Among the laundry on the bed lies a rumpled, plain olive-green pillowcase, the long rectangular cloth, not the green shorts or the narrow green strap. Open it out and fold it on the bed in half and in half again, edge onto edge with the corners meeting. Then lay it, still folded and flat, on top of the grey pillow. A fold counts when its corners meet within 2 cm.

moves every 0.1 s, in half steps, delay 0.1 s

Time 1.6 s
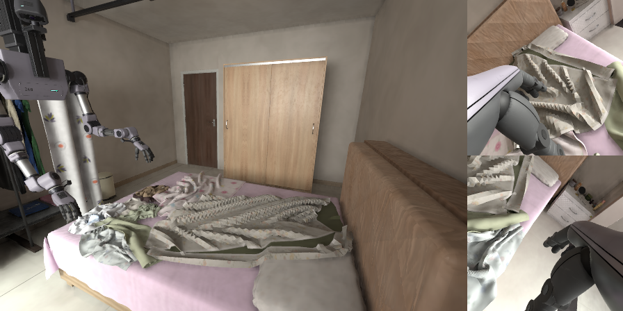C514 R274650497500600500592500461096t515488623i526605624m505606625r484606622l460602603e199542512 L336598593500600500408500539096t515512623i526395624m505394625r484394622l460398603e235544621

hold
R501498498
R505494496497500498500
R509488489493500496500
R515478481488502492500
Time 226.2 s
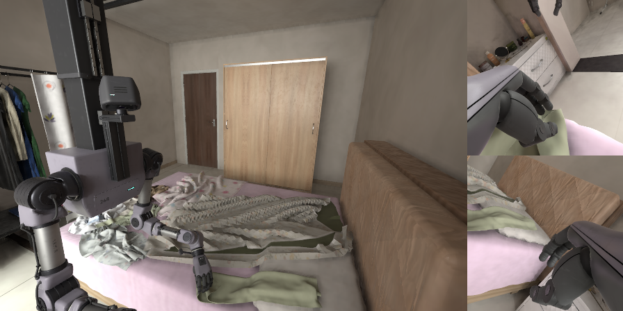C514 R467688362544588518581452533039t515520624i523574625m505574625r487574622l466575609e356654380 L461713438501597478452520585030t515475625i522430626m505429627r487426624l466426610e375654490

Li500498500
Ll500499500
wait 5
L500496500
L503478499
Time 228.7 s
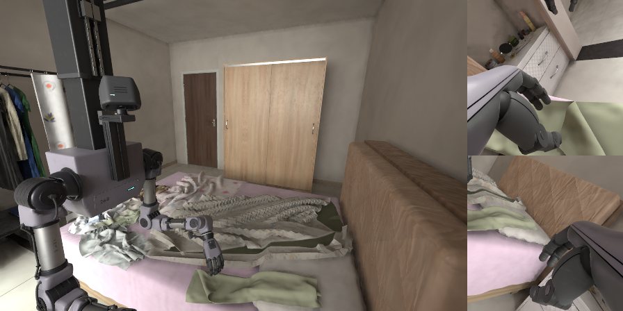C514 R467688362544588518581452533039t515520624i523574625m505574625r487574622l466575609e356654380 L474695448504600491454510588045t515483625i523423625m505423626r487423622l466423610e385655493

L504544501506500502500t500494499i500502500r500503500l501503500
L506558502508500503500t500498500i500501500r500501500l500501500
L506564502509500504500t500497500i500503500m500503500r500503500l501503500
L506560502509500504500t500497500i500503500m500502500
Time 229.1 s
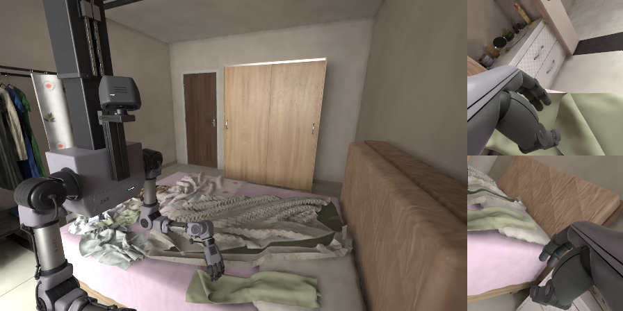C514 R467688362544588518581452533039t515520624i523574625m505574625r487574622l466575609e356654380 L475705449502600496454505589040t515480624i523425625m505425626r487425622l466425610e386655492

L503554502508500503500t499500500i500501500r500501500l500501500
L502546501t499500500i500501500m500501500r500501500
L502538501t500501500
L502532501
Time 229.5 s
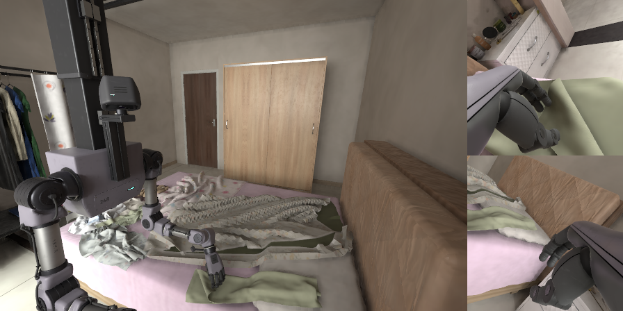C514 R467688362544588518581452533039t515520624i523574625m505574625r487574622l466575609e356654380 L475716449500600500454500589036t515479624i523427625m505427626r487427622l466426610e389656491

L500524500
L500514500
hold
Lt500496500i500503500m500503500r500503500l501503500
Lt500495500i500505500m500504500r500505500l501504500
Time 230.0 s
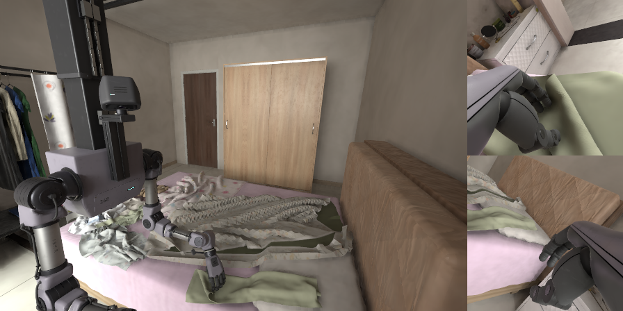C514 R467688362544588518581452533039t515520624i523574625m505574625r487574622l466575609e356654380 L476720449501600500454500589036t515479624i523429625m505429625r487428622l466426610e390655491

Lm500504500l501504500
Lt500495500i500505500m500504500r500505500l501505500
Lt500495500i500505500m500504500r500505500l501505500
Lt500495500i499506500m500504500r500505500l501505500
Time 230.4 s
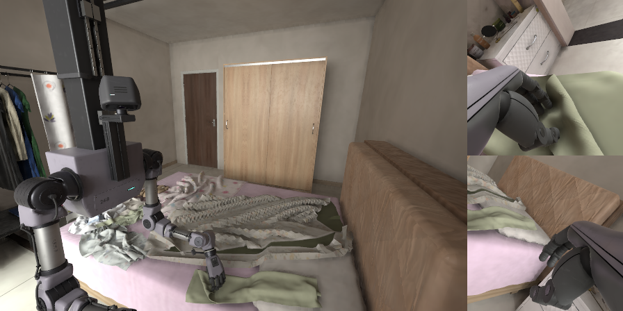C514 R467688362544588518581452533039t515520624i523574625m505574625r487574622l466575609e356654380 L476720449501600500454501589028t515476625i522433626m505433625r488434622l468432610e390656491

Lt500494500i499506500m500505501r500505500l501506500
Lt500494499i499507499m500505500r500505500l501506500
Lt500493500i499508500m500505500r500505500l501506500
L495508504t500494500i499507500m500506500r500505500l501506500
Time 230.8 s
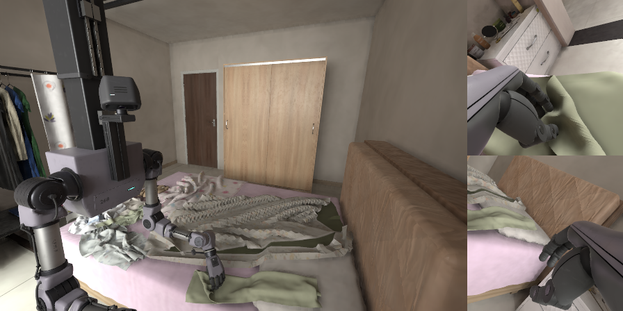C514 R467687361544588518581452533039t515520624i523574625m505574625r487574622l466575609e356654380 L476720449501600500454501589018t515471625i522438626m505439626r488440622l469440610e391656491

Lt500494500i499507499m500505500r500505500l501506500
L495508504t500493500i500503499m500506500r500505500l501506500
L494506506t500493500m500506500r500505500l501506500
L495504504t500493499m500506499r500505500l501505499
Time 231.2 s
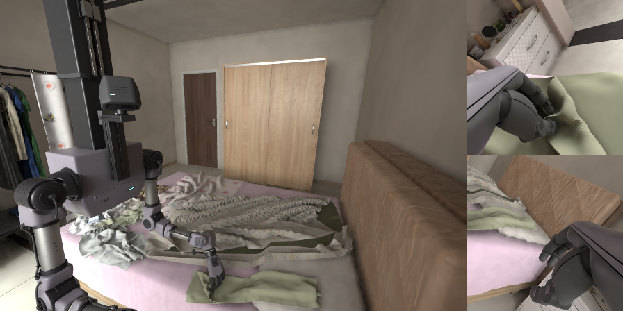C514 R467687361544588518581452533039t515520624i523574625m505574625r487574622l466575609e356654380 L476720449501600500454501589007t515465625i521443626m505445626r489446622l471447610e391656491

Lt500491499m500507499r500505500
L496504502t500491499m500502499r500504500
L496502502t501490497i500505498m500503498
Lt503476491i499513496m500508496
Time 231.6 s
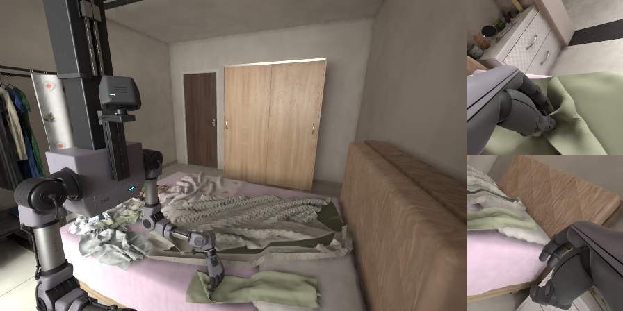C514 R467688362544588518581452533039t515520624i523574625m505574625r487574622l466575609e356654380 L476719449501600500454500589002t515461626i521442626m505446626r489452622l472451609e390656491

Lt504466483i498520492m500512494
Lt505463481i498521491m500513494
L496496499
L491482499
L489472495
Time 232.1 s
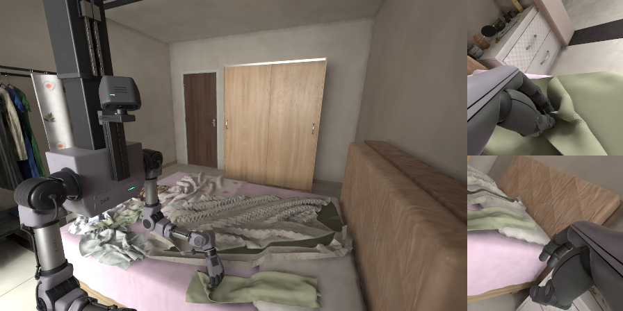C514 R467687362544588518581452533039t515520624i523574625m505574625r487574622l466575609e356654380 L476719449501600500454500589000t514460625i521444626m505447626r489452622l472451609e390656491

L490464493
L493472496
L497486498
hold
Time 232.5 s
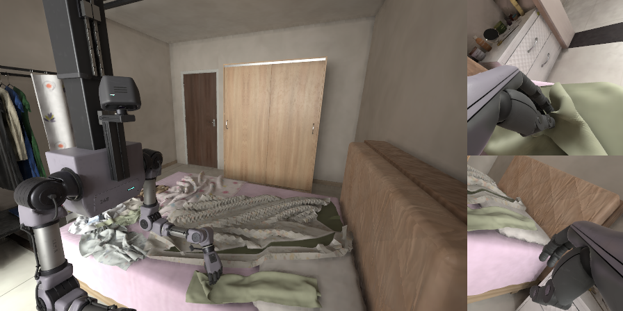C514 R467688362544588518581452533039t515520624i523574625m505574625r487574622l466575609e356654380 L474713448501600500454500589000t514460625i521444626m505447626r489452622l472451609e387655490

hold
hold
L505510503
L507516507t505465482l500500501
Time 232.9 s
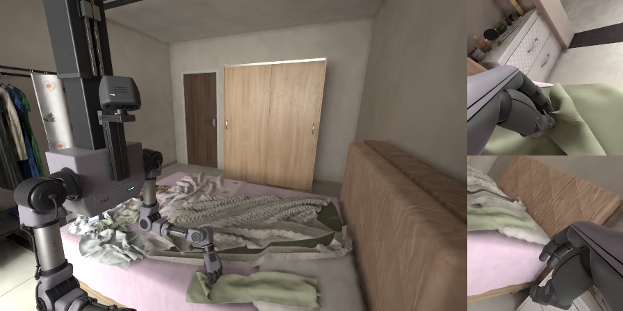C514 R467688362544588518581452533039t515520624i523574625m505574625r487574622l466575609e356654380 L474713448500600500454500589000t514460625i521444626m505447626r489452622l472451609e387655490

L506512506t503479490i499509496m500503497r499492501l498492502
L503504502t501506499i501490500m500489500r498481502l496480502
Lt501525500i502476500m500476500r497471501l494471500
Lt500532500i502476500m500474499r498475499l496479499
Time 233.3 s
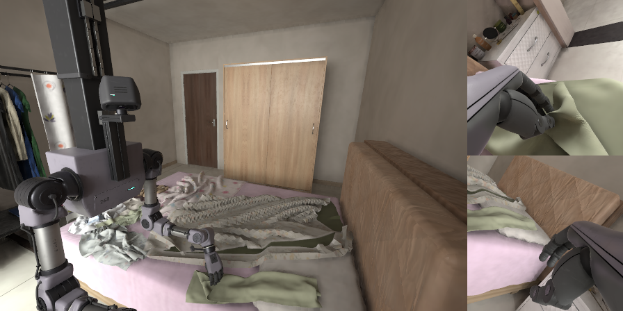C514 R467688362544588518581452533039t515520624i523574625m505574625r487574622l466575609e356654380 L475715449500600500454500589006t515461624i522439625m505440626r488438624l469437611e388655491

Lt500524500i502484499m500483499r499485498
Lt500509499m500493499l499494499
Lr500498499
hold
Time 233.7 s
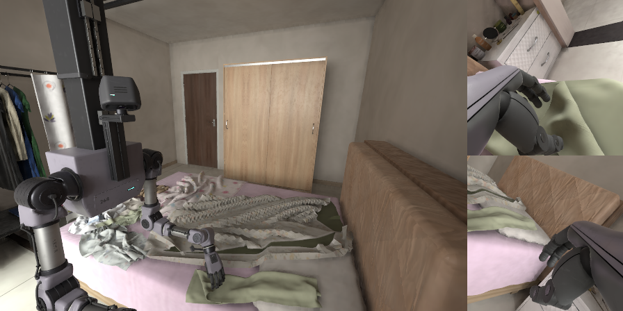C514 R467688362544588518581452533039t515520624i523574625m505574625r487574622l466575609e356654380 L475715449500600500454500589056t515489624i524418625m505418625r486418622l465419610e388655491

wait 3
L500498500499502502500
L507486500491504496500
L516472501479506491500
L519466503474508488500
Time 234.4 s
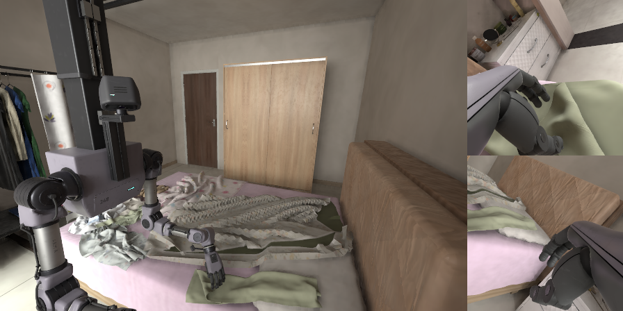C514 R467688361544588518581452533039t515520624i523574625m505574625r487574622l466575609e356654380 L475713449501600497455503589056t515489624i524417625m505418625r486418622l465418610e389656492

L519464503474508488500
L518466502475508491500
L514470500477508492500
L509480501
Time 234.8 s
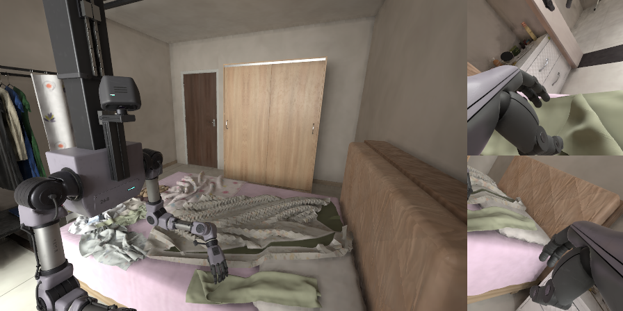C514 R467688362544588518581452533039t515520624i523574625m505574625r487574622l466575609e356654380 L480705449509597477463525589056t515489624i524417625m505418625r486418622l465418610e392655506

L502494501494500498500
L498500499498500499500
hold
L501504498500502500500
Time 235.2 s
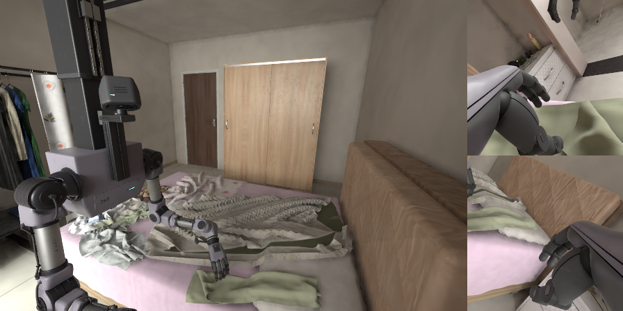C514 R467688362544588518581452533039t515520624i523574625m505574625r487574622l466575609e356654380 L480703448511596473464529589056t515489624i524417625m505418625r486418622l465418610e392655507

L502518489497512501500
L501530481496522499500
L501538477495528497500
L503538478495528497500
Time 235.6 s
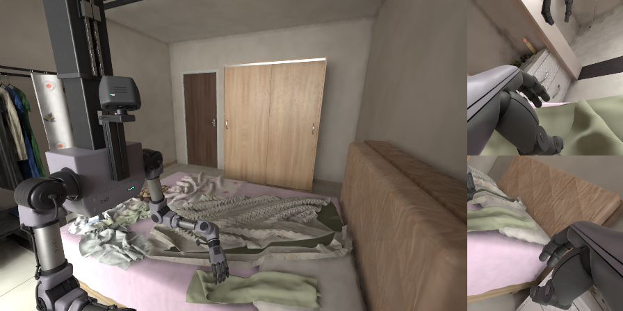C514 R467688362544588518581452533039t515520624i523574625m505574625r487574622l466575609e356654380 L480707446509595470472531591056t515489624i524417625m505418625r486418622l465418610e396655506

L501538484496518499500
L501532491497508501500
L499528497
L498522499
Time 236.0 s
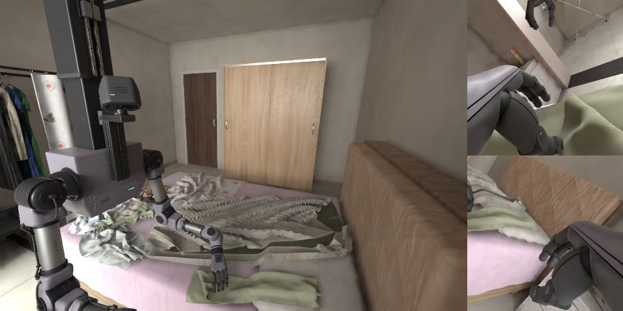C514 R467687362544588518581452533039t515520624i523574625m505574625r487574622l466575609e356654380 L481715443506594466485534593056t515489624i524417625m505418625r486418622l465418610e403655504

L487512494
L473506487
L462506482
L458506480
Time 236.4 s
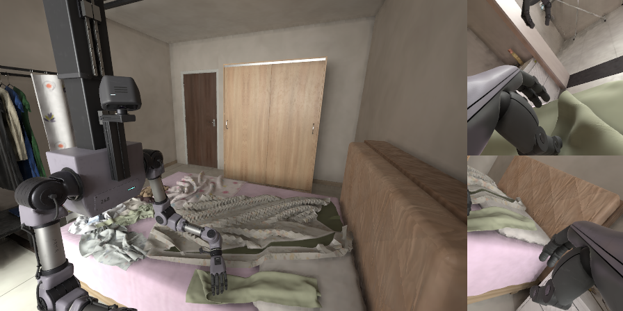C514 R468687362544588518581452533039t515520624i523574625m505574625r487574622l466575609e356654380 L479717442506594467485534593056t514488624i524417625m505418625r486418622l465418610e402655502

L457506481t502501501
L457506481t503501501
L458506480t504502501
L455506477
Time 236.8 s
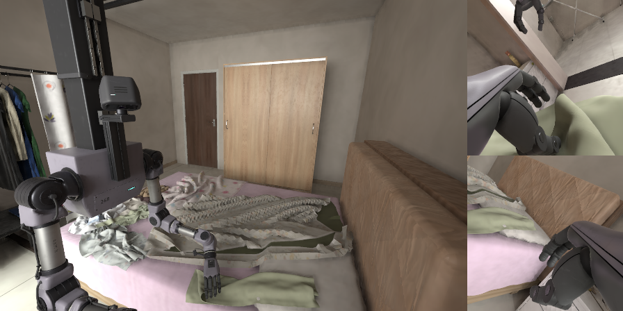C514 R468687362544588518581452533039t515520624i523574625m505574625r487574622l466575609e356654380 L471717438506594467486534593055t512487624i524417625m505418625r486418622l465418610e394656499

L454506479t505502500
L454504479
L456496480t505502500
L458486480t505503501
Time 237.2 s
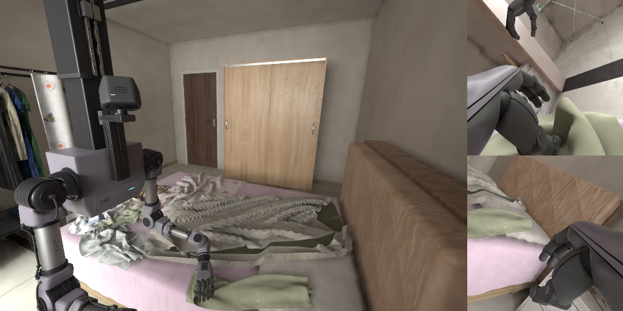C514 R468688362544588518581452533039t515520624i523574625m505574625r487574622l466575609e356654380 L463717433506594467486534593055t514488624i524417625m505418625r486418622l465418610e387656495

L463474480
L469466485t500500501
L494460498503494502500t497499499
L517456514508488503500t497498499
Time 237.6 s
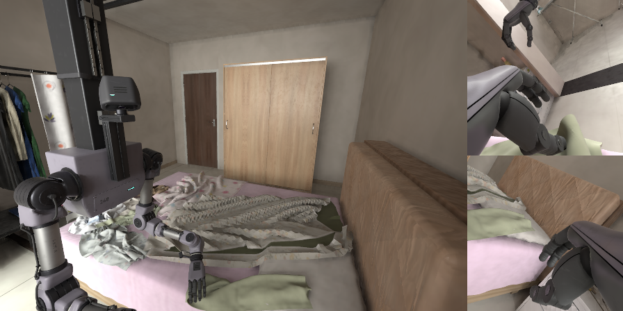C514 R467688362544588518581452533039t515520624i523574625m505574625r487574622l466575609e356654380 L455712429506594466485534593058t518490625i524417625m505418625r486418622l465418610e378654490

L537456524511486502500
L547456531511484502500
L550456533511482502500
L549458535512482503500
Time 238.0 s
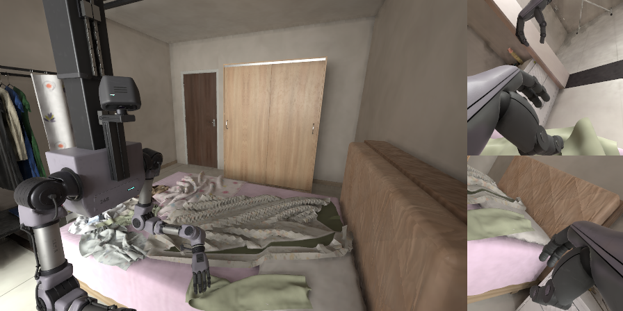C514 R467688362544588518581452533039t515520624i523574625m505574625r487574622l466575609e356654380 L462703434507596474475527593056t516489624i524417625m505418625r486418622l465418610e378654490

L543462529511486502500
L533468522508488503500
L518482512
L507494504
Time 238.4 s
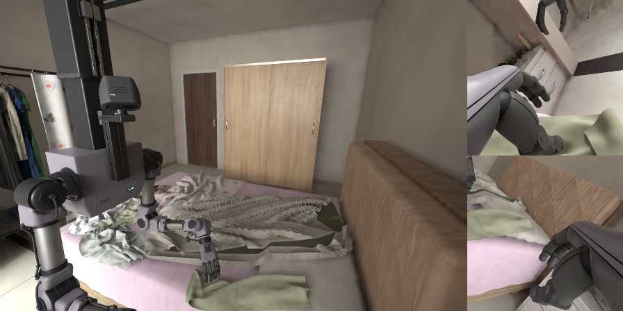C514 R467688362544588518581452533039t515520624i523574625m505574625r487574622l466575609e356654380 L471695441507598481464520591056t516488624i524417625m505418625r486418622l465418610e383655491

hold
hold
hold
B502497505
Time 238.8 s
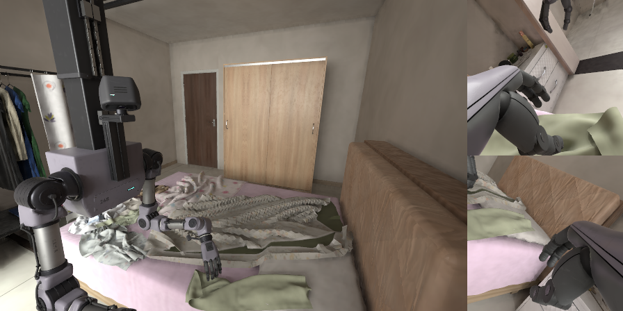C514 R467688362544588518581452533039t515520624i523574625m505574625r487574622l466575609e356654380 L472694441507598482463520591056t516488624i524417625m505418625r486418622l465418610e384655492

B506492513
B510486524
B514480533
B518474542
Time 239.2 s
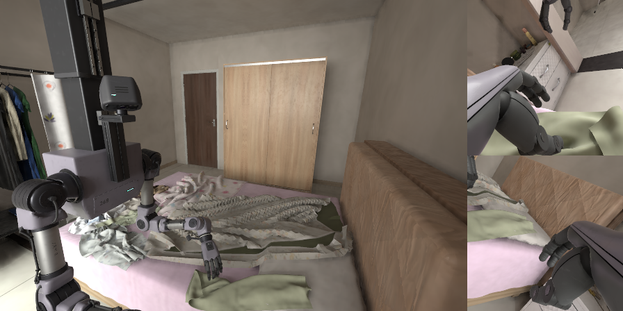C514 R473688362543588520580452537039t515520624i523574625m505574625r487574622l466575609e359654376 L473694442508598482459520589056t516488624i524417625m505418625r486418622l465418610e383655489

B522470550
B525466557
B529462565
B531459570
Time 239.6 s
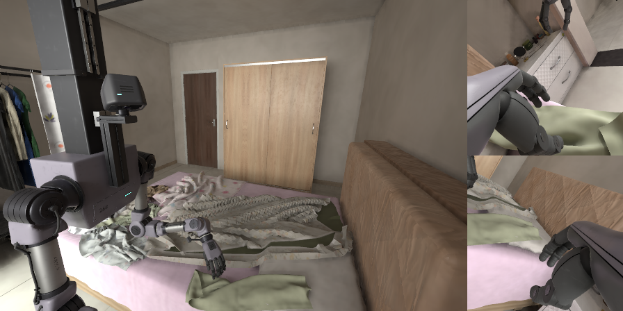C514 R489688365539588527573452549039t515520624i523574625m505574625r487574622l466575609e374654362 L477694443511598484446520582056t516488624i524417625m505418625r486418622l465418610e381655477

B533456575
B534454578
B536453580
B538452582
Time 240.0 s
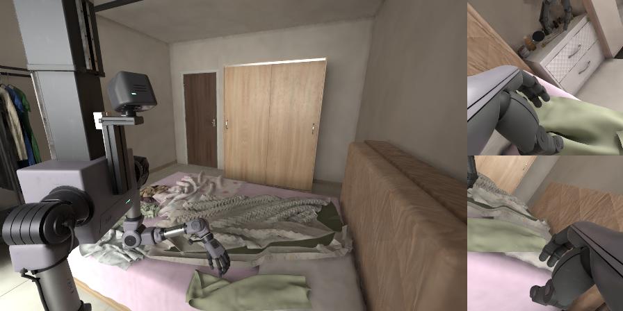C514 R512688372532588535560452564039t515520624i523574625m505574625r487574622l466575609e399654345 L482694446514598486429520567056t516488624i524417625m505418625r486418622l465418610e381655458

B537453581
B535454579
B534456577
B533457574
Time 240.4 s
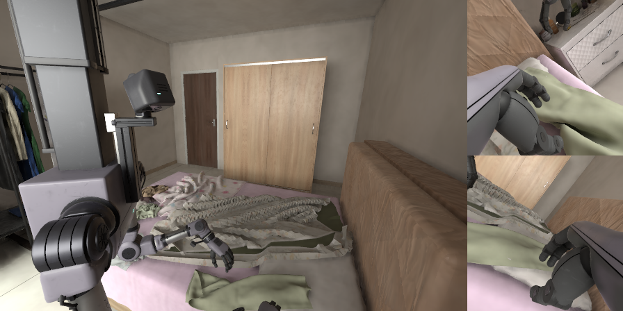C514 R534688386523588542543452577039t515520624i523574625m505574625r487574622l466575609e432654332 L488694451517598490415520548056t516488624i524417625m505418625r486418622l465418610e386655438

B531460569
B528462564
B524467556
B520472547
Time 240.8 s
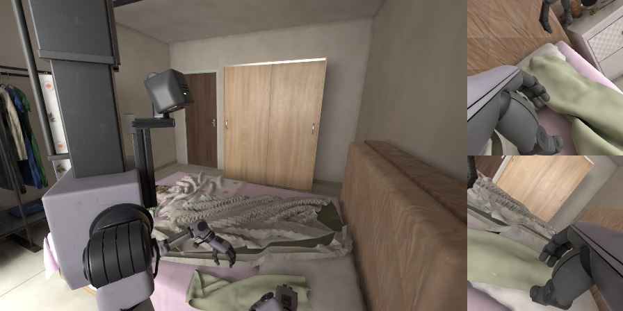C514 R551687403513588546525452584039t515520624i523574625m505574625r487574622l466575609e467654328 L492694456519598494406520528056t516488624i524417625m505418625r486418622l465418610e397655419

B517476540
B514481532
B510486523
B505493512
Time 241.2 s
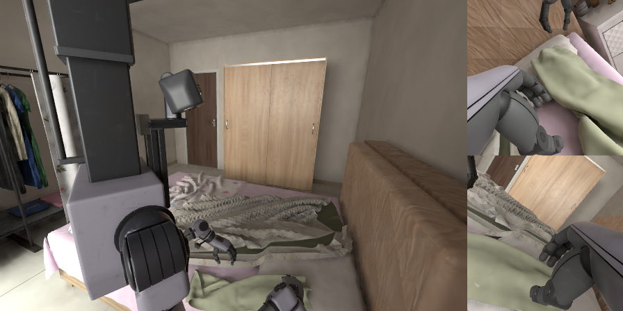C514 R557687412509588547517452586039t515520624i523574625m505574625r487574622l466575609e479654329 L492694459519598496404520519056t516488624i524417625m505418625r486418622l465418610e401655414

hold
hold
hold
hold
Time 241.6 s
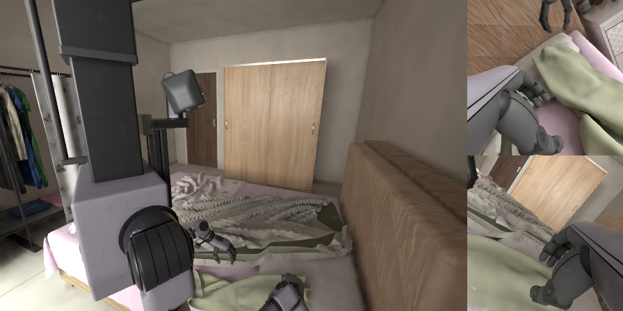C514 R556688413508588547516452586039t515520624i523574625m505574625r487574622l466575609e482654329 L491694460519598496404519518056t516488624i524417625m505418625r486418622l465418610e402655412

hold
hold
hold
R512506502492502502500 L482510486500508502500t499499500i500501500m500501500r500501500
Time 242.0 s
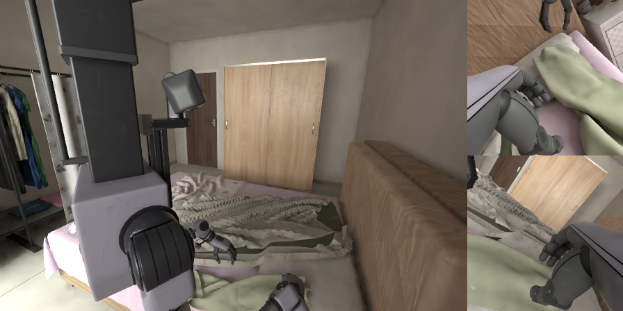C514 R557688413508588547516452586039t515520624i523574625m505574625r487574622l466575609e482654329 L492694460519598496404520518056t516488624i524417625m505418625r486418622l465418610e402655412

R528512505486506504500t500499500m500501500 L465520469498516506500t499498500i500502500r500502500l500501500
R538514509480506506500 L455526461498520508500t500497500l500502500
R544516509478508506500i500501500r500501500l500501500 L447528455496524510500t501491500i500505500m500502500r500502500l501503500
R544516509476508505500 L445528455496524510500t500498500i500503500m500503500r500502500l500502500
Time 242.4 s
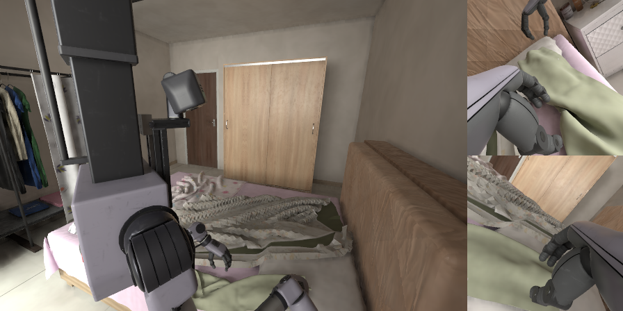C514 R564691414507594535521465591041t515519624i523574625m505575625r487575622l466575609e487653337 L483699451513599493406515531050t515485624i523420625m505419625r486420622l465420610e397655410

R544516509476508505500 L441530453496524510500t500495500i500503500m500502500r500503500l500502500
R544516509476508503500 L443528453496524508500t500501500i500501500r500501500l500501500
R544516509476508503500 L447526455496524508500r500502500l500502500
R538514507478508504500 L455524461498522508500t500496499i500503500m500502500
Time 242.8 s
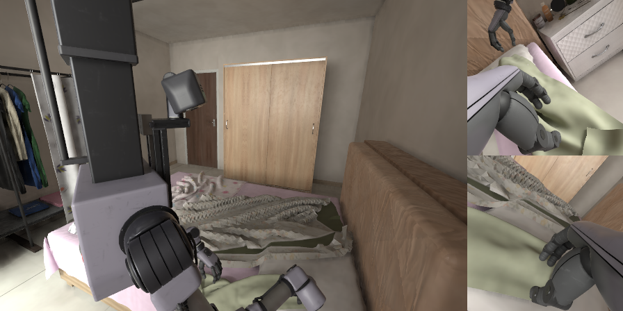C514 R573694415504598520527480594041t515519624i523575625m505575625r487575622l466576609e493650345 L471704442506599489411511545045t515482624i523423625m505421625r486422622l465421610e391654407

R530510505484506504500 L465520469498516508500t499500500i500501500m500501500l500501500
R516504500 L480510484498508504500t500499500
L492504494498504502500t500502500m500501500
hold
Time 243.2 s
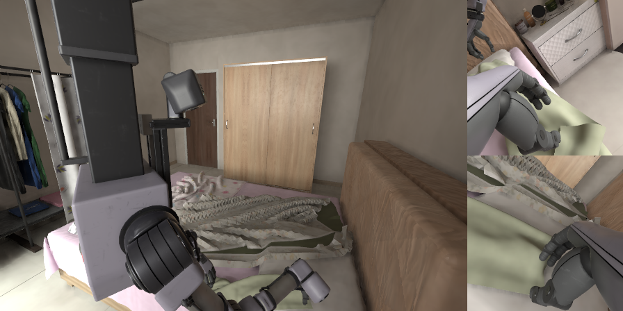C514 R578696416503599510530489595041t515519624i523575625m505575625r487575622l466576609e500646352 L465708437501599488416508554043t515481624i523424625m505422625r487423622l466423610e388653404

Lt500501500
Lm500501500
R500500500498500500500
R504510502498498500500 L496510500502500500500
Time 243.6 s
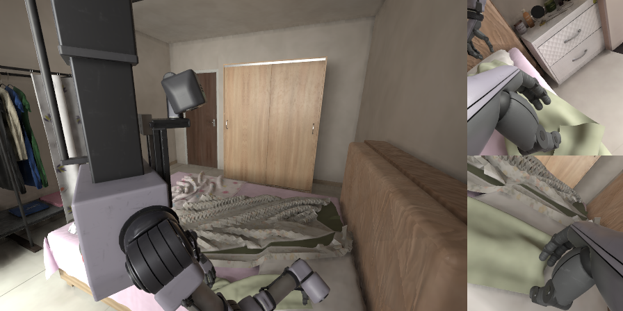C514 R578696415503599510530490595041t515519624i523575625m505575625r487575622l466576609e499646352 L465708437501599487416508554044t515482624i523424625m505424625r487423622l466423610e389653404

R510524506498494500500 L490528500508498502500
R512532508496492500500 L486540500510498502500
R510530506 L490540498508500502500
R506526504498498500500 L494534500
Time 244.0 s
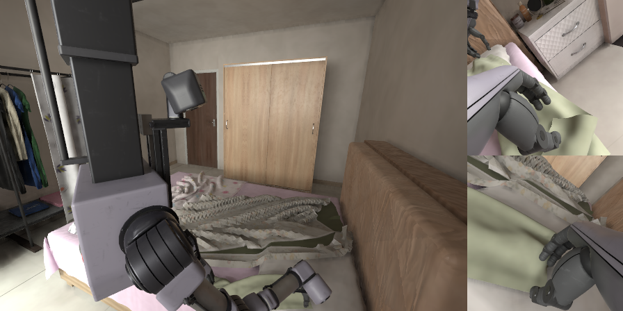C514 R580702417502600508526492596041t515519624i523575625m505575625r487575622l466576609e503644354 L463715437499600493416504554044t515482624i523424625m505424625r487423622l466423610e388652402

R504522502 L496528500
R502516500 L496520500
L498508500
hold
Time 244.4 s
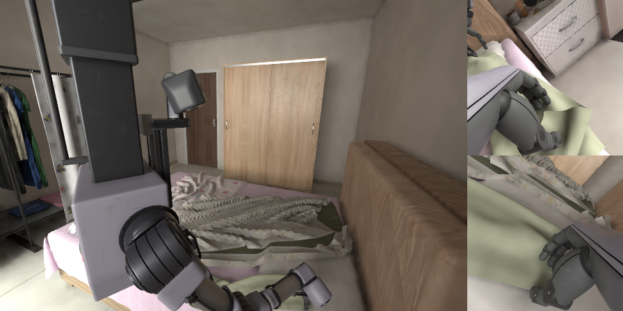C514 R580705417502600507526492596041t515519624i523575625m505575625r487575622l466576609e505643355 L462719437499600493416503554044t515482624i523424625m505424625r487423622l466423610e388652403

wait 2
R498502498500498500500
R494506498
R494508498m500501500
R496508498
